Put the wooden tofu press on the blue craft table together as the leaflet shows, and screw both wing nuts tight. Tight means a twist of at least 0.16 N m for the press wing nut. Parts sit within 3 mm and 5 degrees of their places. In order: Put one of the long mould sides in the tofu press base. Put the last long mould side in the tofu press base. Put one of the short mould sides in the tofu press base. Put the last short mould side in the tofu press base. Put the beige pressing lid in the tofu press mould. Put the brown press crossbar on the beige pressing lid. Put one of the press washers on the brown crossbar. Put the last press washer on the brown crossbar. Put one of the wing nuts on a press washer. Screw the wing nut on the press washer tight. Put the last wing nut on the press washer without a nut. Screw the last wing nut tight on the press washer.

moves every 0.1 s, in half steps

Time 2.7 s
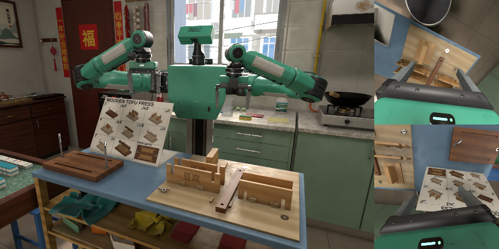C515 R457535513500600500401500515110e381520547 L549548498500600500599500485110e634528510

R500498503 L500498503
R500494503 L500494503
R500484503e501486498 L500484503e498486499
R500468503e501470498 L500470503e498470499
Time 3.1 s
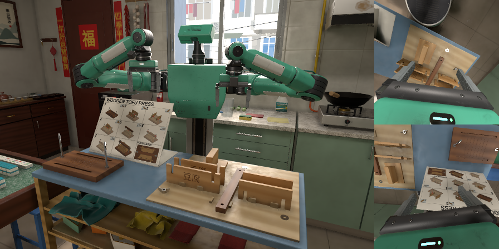C515 R457532512500600500401500515110e381519547 L549545498500600500599500485110e634527510

R500456503e501458498 L500456503e498458499
R500446503e501454498 L500446503e497454498
R500442503e504452498 L500440503e495450496
R500456503e502462497 L500456503e498460499
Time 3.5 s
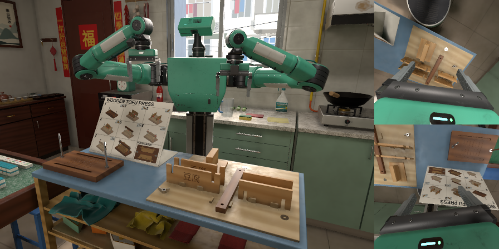C515 R457521513500600500401500515110e381508547 L549534498500600500599500485110e634516509

R500460503e501464498 L499460502e498464499
R500462503e501466498 L500462500e498466499
R500462503e501466498 L500462503e498466499
R500464503e501466498 L500464503e498466499
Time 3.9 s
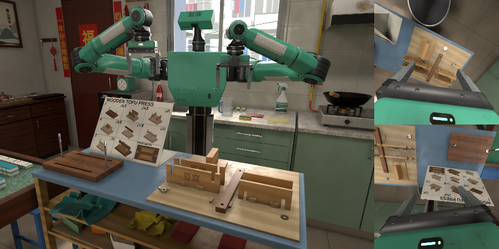C515 R457513513500600500401500515110e381501547 L549526498500600500599500485110e633508509

R500464503e501466498 L500464503e498466499
R500464503e501466498 L500464503e498466499
R500464503e501466498 L500464503e498466499
R500470503e498470499 L500470503e500470500
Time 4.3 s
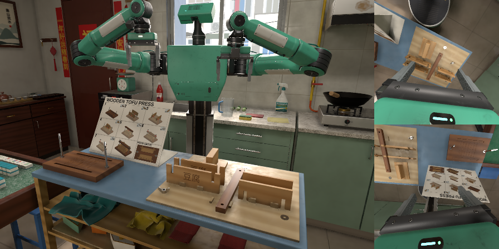C515 R457506513500600500401500515110e381493547 L549519498500600500599500485110e634501509

R500482503e498480499 L500482503e499480502
hold
hold
hold
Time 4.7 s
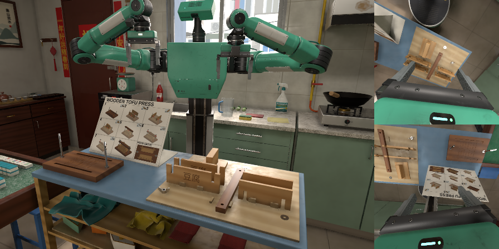C515 R457505513500600500401500515110e381490547 L549518498500600500599500485110e634498510

hold
hold
R500498503 B500499496
B500498488
B499497478
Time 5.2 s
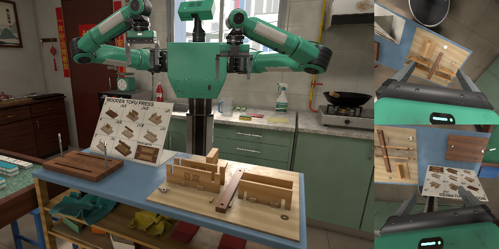C515 R455504514500600500401500517110e380490550 L547518498500600500599500483110e632498508

B499495467
B499494457
B498492447
B498491439
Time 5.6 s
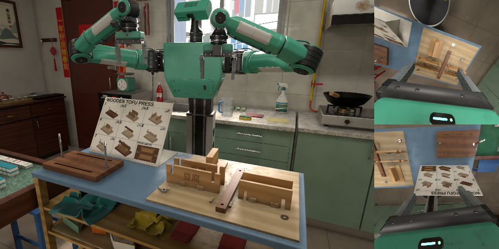C515 R440505523500600500404500529110e369490569 L529518496500600501596500471110e614498496

B498490433
B497489427
B497489424
B497489421
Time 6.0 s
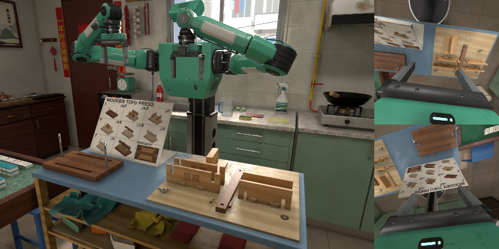C515 R417505545500600500413500549110e358490604 L498518500500600501587500451110e582498481

B497488420
B497488421
B498489423
B498489426
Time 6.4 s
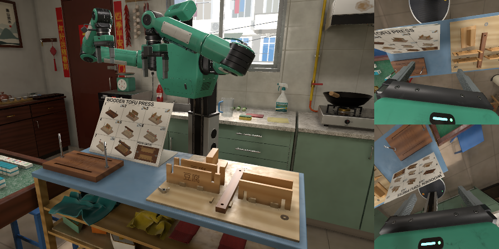C515 R397505574500600500427500568110e354490645 L465518511500600500573500432110e542498472

B498490433
B497491439
B498492447
B499493456
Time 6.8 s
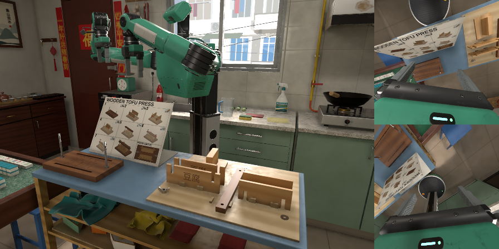C515 R387505600500600500441500580110e358490678 L442517525500600500559500420110e510498473

B499495466
B499497476
B500498487
hold
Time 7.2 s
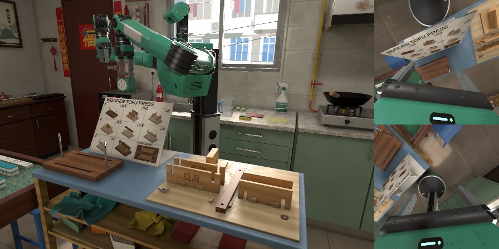C515 R384505610500600500447500585110e361490690 L433517532500600500553500415110e497498474

hold
hold
hold
hold
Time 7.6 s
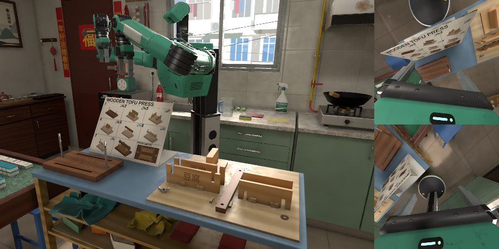C515 R384505610500600500447500585110e361490690 L433518531500600500553500415110e497498474

R502502487500504500500e500488490 L508504496500494500500e514496498
R504506465500508500500e503470480 L516512489500488500494e525492494
R508516433500514500500e504452461 L530524477500478500500e553486490
R510526410500520500500e509438444 L543534470500470500496e575482484
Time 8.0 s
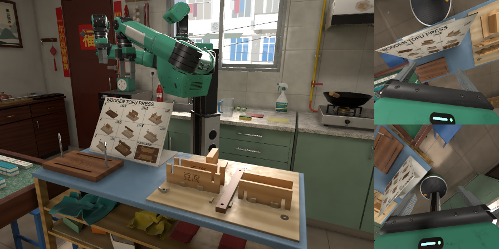C515 R384507603500600500452500588110e361484686 L436521529501600500561500421104e504496473

R509538402499524502500e512440434 L550538463500464500500e582496484
R508550403499526502500e508470426 L553540462499464502495e580512487
R508560413499528502500e502502424 L552542467500464500500
R507564428497526500500 L548542469500464500495
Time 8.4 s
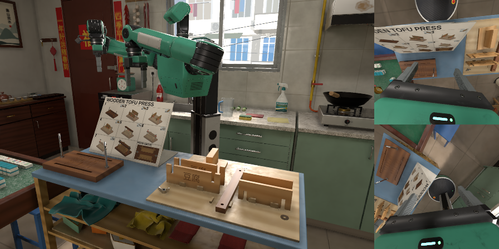C515 R385517582500600501470499595110e363476671 L447530520500600500580500440095e522497471

R504552451497518500500 L546540469500464500500
R503536470499510502500 L547540470500462500496
R502516487499506502500 L550540470500462500500
L552540467500464500495
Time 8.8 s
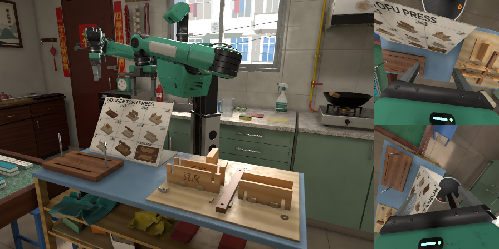C515 R386525574499600501479499598110e363480663 L456538514500600501592500461086e538501471

L552540464500464500500
L549542464498464499496
L550542467498464499500
L548540469500464500495
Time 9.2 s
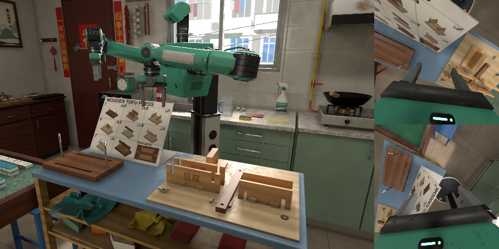C515 R386526573499600500479499598110e363480663 L468549504500600500600500491077e555504475

L548540466499464502500
R500498503 L549540464500464500495
L549540464500464500500
L548542466498462499496
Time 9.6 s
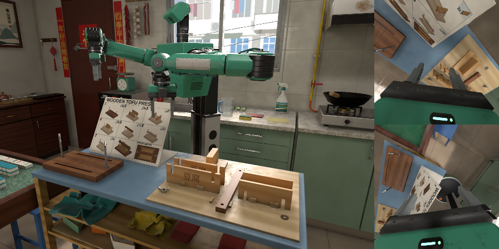C515 R386526573499600500479499598110e363480663 L478558496500600501598500518067e570504481

L548542466498462499500
L549538464500464500495
L551536466499464502500
L550538467497464500495
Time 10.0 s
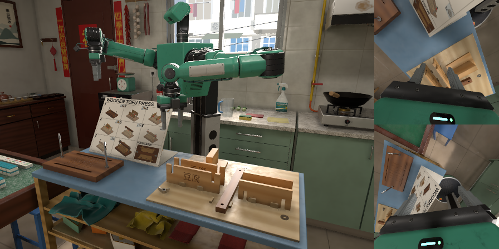C515 R386526573499600500479499598110e363480663 L489567488500600500589500545058e582501487

L547540468500464500500
L545540464500464500496e528500519
L546542465500462500500e524498521
L548540466498464499495
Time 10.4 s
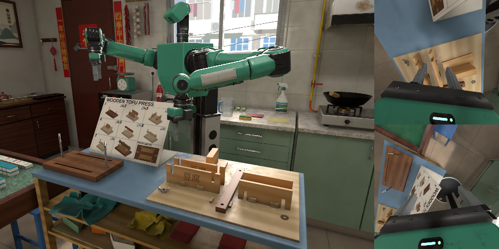C515 R386526573499600500479499598110e363480663 L499577480500600501574500568049e589500493

L550542467498464499500
L547540468499464502496
L547538468500464500500
L543536470498466499500
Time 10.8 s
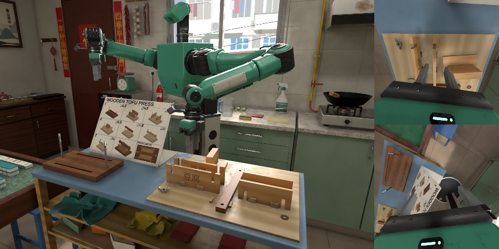C515 R386526573499600500479499598110e363480663 L509586472500600501553500585040e592498496

L534528478498474499500
L522516487499484502500
L511506496
L504500501500498500503
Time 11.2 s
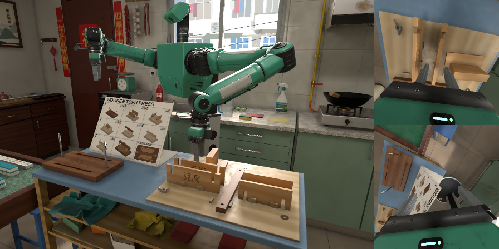C515 R386526573499600500479499598110e363480663 L514591468500600500541500591040e594497497

hold
L499498502498500499495
hold
hold
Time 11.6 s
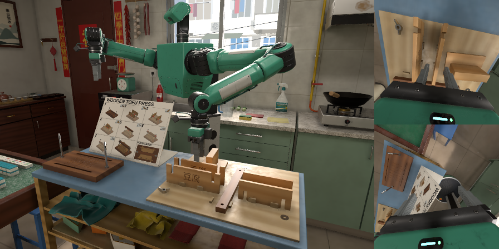C515 R386526573499600500479499598110e363480663 L514591468500600500540500591038e593497497

hold
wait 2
R502498507 L501496506
R501496508
L499496504
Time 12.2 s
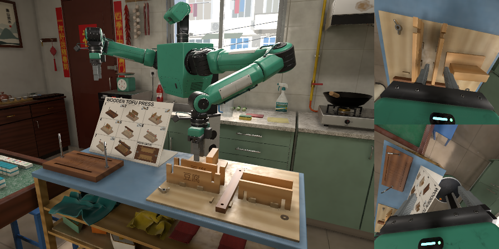C515 R386525574499600500479499598110e362480664 L514591468500600500540500592038e594497497

hold
hold
L503512502502500501500
L505528504
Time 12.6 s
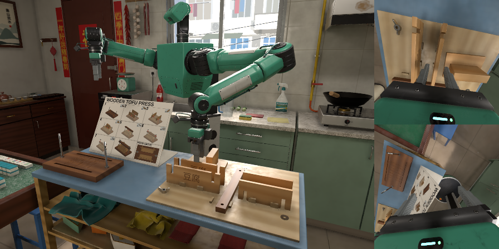C515 R386525574499600500479499598110e362480664 L514593468500600501540500592038e593497497

L505546504
L502554504
L502546504
L500530503
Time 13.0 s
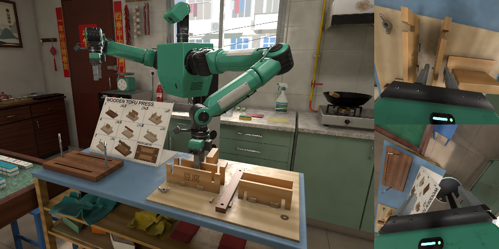C515 R386525574499600501479499598110e362480664 L515603468500600501540499592038e590498494

L500514503
L500502503
hold
L500496503500500500462
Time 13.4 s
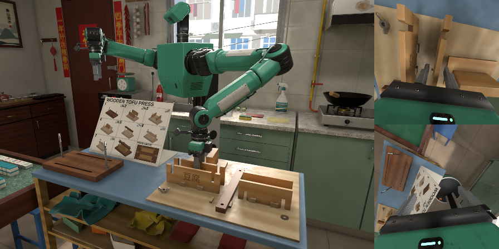C515 R386525574499600500479499598110e362480664 L514604468500600501540500591038e589498493

hold
hold
hold
L502496504
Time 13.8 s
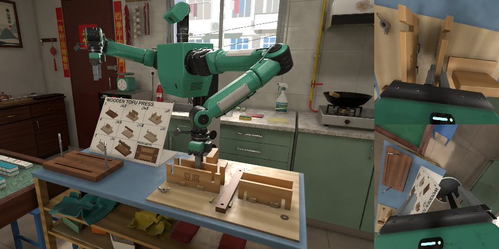C515 R386525574499600501479499598110e362480664 L514604468500600501540500591010e589498493

L502484504e511504506
L501464506
L499432504
L494408501
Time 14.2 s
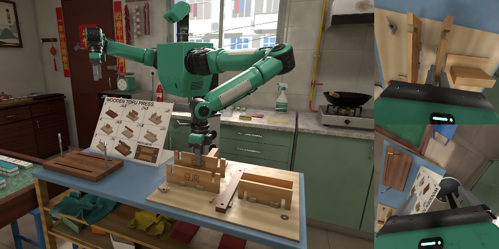C515 R386525574499600500479499598110e362479664 L514594468500600501540500591010e592498496

L478400496497500500500
L460406493
L436424485
L414444478
